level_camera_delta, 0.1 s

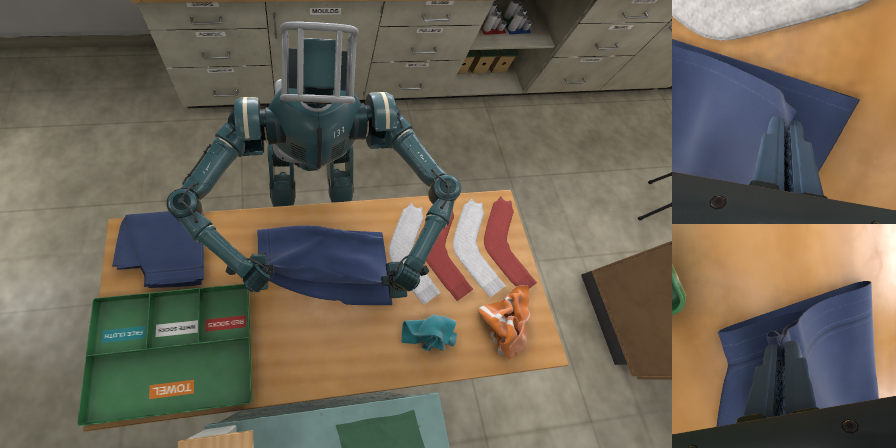R -155 1247 354, -6 90 44, -10 -44 89, 4. L 281 1227 305, -3 98 19, 12 19 -97, 3. Base. Camera 1323, 7 92 38, 100 -8 0

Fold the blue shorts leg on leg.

R503516485509500501496 L501526473502500500503 B500500500
